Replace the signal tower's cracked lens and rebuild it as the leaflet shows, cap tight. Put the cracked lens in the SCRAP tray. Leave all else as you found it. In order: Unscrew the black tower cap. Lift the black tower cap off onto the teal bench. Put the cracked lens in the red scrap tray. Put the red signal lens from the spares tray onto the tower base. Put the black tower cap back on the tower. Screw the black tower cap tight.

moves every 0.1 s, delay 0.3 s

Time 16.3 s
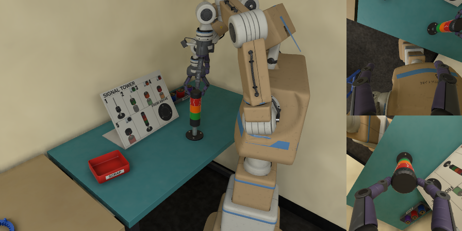C531 R525653566500600499400500507049t500467646i500533646e580554578 L526605499501600498534501594126t500575646i500426647e552547451

R501498499500504500500t500502500i500496500
R501498499500504500500t500498500i500501500e497502506
R501498499500508500500t500496500i500504500e496504510
R501498499500525500500t500494500i500507500e491508520
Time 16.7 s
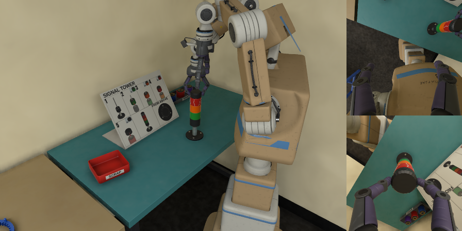C531 R525653566500600499400500509050t500466646i500533646e580554579 L527605499501600498534501594126t500575646i500426647e552547450

R501499499500544500500t500491500i500510500e486512529
R501499500500554500500t500493500i500507500e484515528
R501499500501556500500t500496500e486514521
R502499500501555500500
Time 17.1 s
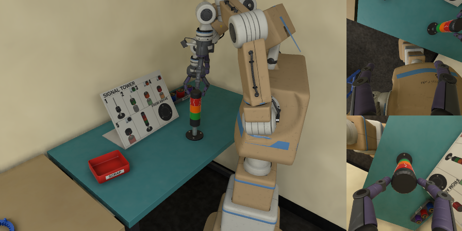C531 R526653565500600499409500542063t500460646i500539647e577557587 L527605499501600498534501594126t500575646i500426647e552547451

R502499499501555500500
R502499499500555500500
R501499499500555500500
R501499500500555500500
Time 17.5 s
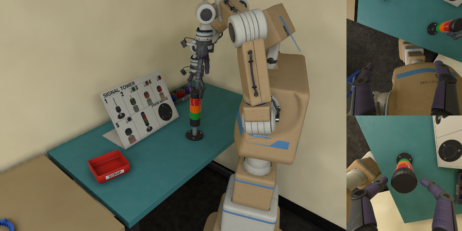C531 R527653566499600500469500595070t500456646i500543647e573561594 L526605499501600498534501594126t500575646i500426647e552547450

R501499500501555500500
R501499499501555500500
R501499499500556500500e495506503
R501499499500556500500
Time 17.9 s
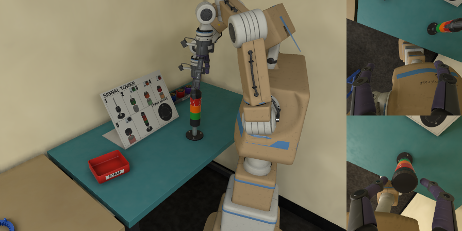C531 R528653565499600500546500589070t500456646i500543647e570565597 L526605499501600498534501594126t500575646i500426647e552547450

R502499499500555500500
R501499499500555500500e496505502
R501499500500556500500e496504501
R501498500500555500500e495506502
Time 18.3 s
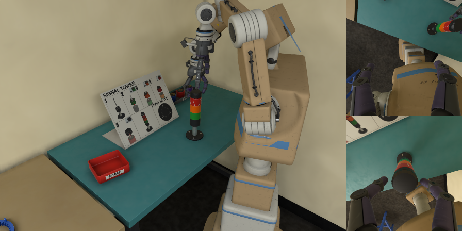C531 R528653563500600501596500529070t500456646i500543647e568567599 L527605499501600498534501594126t500575646i500426647e552547451

R501498500500556500500e494508504
R501499499500556499500e496504501
R501499499500555500500e498500498
R501499499500555500500e499501499
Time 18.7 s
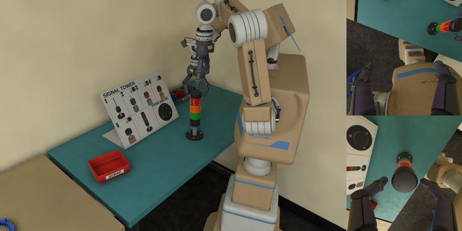C531 R527653563500600500587500450070t500456646i500543647e567570601 L526605499501600498534501594126t500575646i500426647e552547451

R502499500500551500500e500500499
R502498500500533500500e500499498
R501498500500513500500e500499498
R501499499
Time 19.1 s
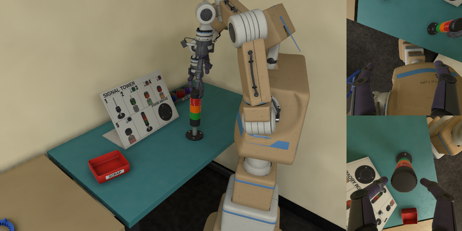C531 R525653563501600500527500404070t500456646i500543647e567570601 L526605499501600498534501594126t500575646i500426647e552547451

hold
Rt500506500i500494500
R501499499500499500500t500512500i500488500
R501499499500498500500t500512500i500488500
R501499500500497500500t500511500i500489500
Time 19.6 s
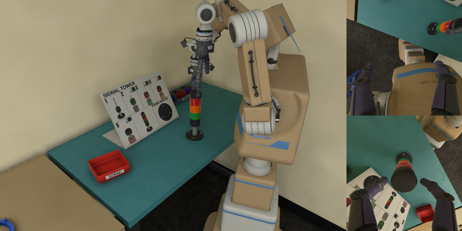C531 R525653563501600500516500401070t500456646i500543647e567569600 L526605499501600498534501594126t500575646i500426647e552547451

R501499500500497500500t500502499i500496499
R502499499500497500500t500507498i500488497
R502499499500493500500t500512497i500480495
R502499499500475500500t500514497i500480495
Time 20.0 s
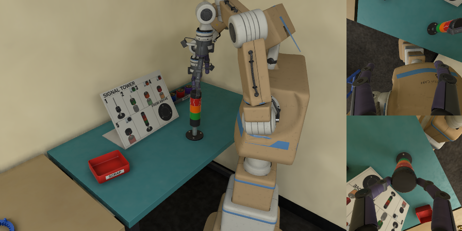C531 R525653563501600500519500402051t500466646i500534647e567569600 L526605499501600498534501594126t500575646i500426647e552547451

R501499500500456500500t500516497i500479495
R502499500500447500500i500479495
R502499499500445501500e506492494
R502499499500444500500i500478494e506491493
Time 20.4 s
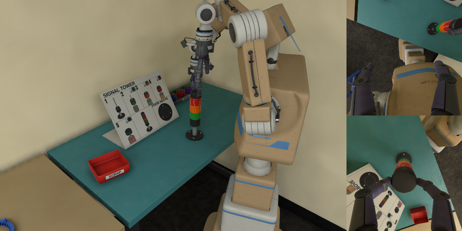C531 R526653563501600500542499409049t500467646i500532646e568568600 L526605499501600498534501594126t500575646i500426647e552547451

R501499500500444500500e505492493
R501499500500444500500
R501499500500444501500
R501499500500445500500
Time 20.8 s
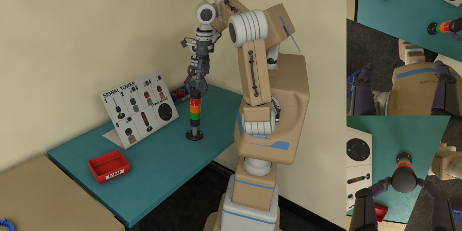C531 R527653563501600501594499466048t500467646i500532646e570565597 L527605499501600498534501594126t500575646i500426647e552547451

R501499500500444500500
R500499500500444500500e505493491
R500499499500445500500e506493491
R501499499500445500500e503497495
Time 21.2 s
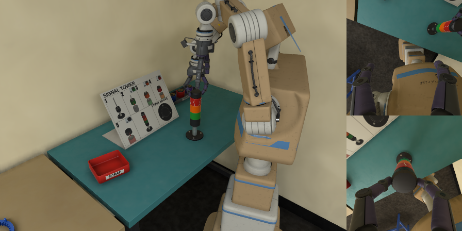C531 R528653564500600501589499545048t500467646i500532646e572562595 L527605499501600498534501594126t500575646i500426647e552547451

R500499499499446500500e501499498
R500499499499445500500e499500500
R500499499500445501500e499500499
R500499499500445501500e499501500
